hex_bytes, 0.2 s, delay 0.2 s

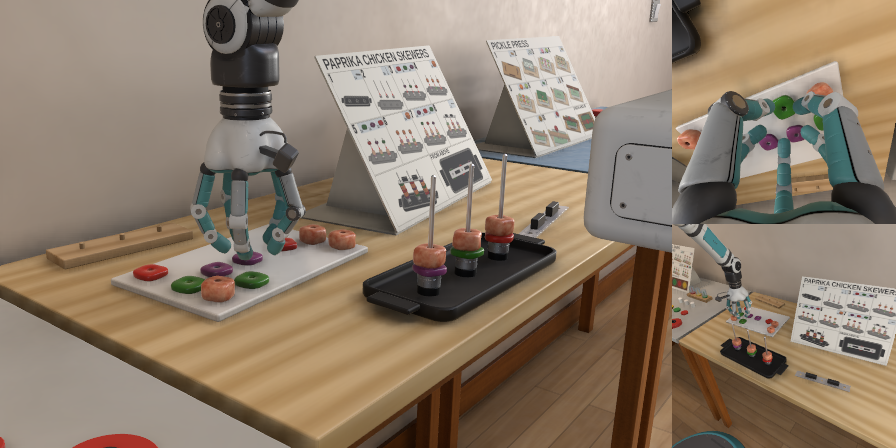R -102 267 826, 0 100 0, -92 0 39, 46, tips 0 -31 147, 30 -10 146, 18 25 146, -18 25 146, -30 -10 147. Base. Camera 334, 0 29 96, 100 0 0

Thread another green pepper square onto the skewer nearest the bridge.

7F77FB88D800800800B53800800800800800800800800800800800800800800800800800800
